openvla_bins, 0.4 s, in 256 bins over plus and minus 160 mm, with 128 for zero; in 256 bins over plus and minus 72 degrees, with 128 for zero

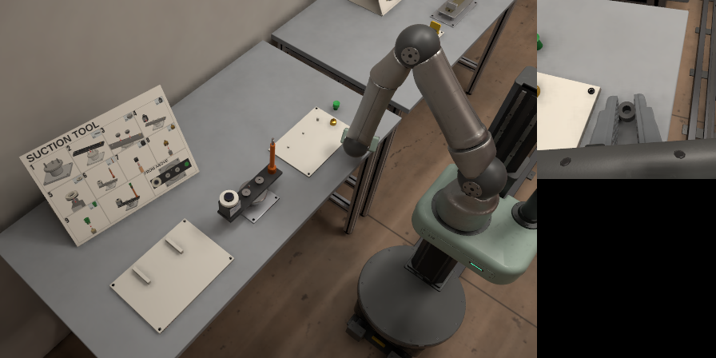R 312 -138 1630, 26 -17 95, 93 30 -21, 16. Base. Camera 1249, 1 -59 -81

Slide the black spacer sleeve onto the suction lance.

124 122 116 128 127 127 19 128 128 128
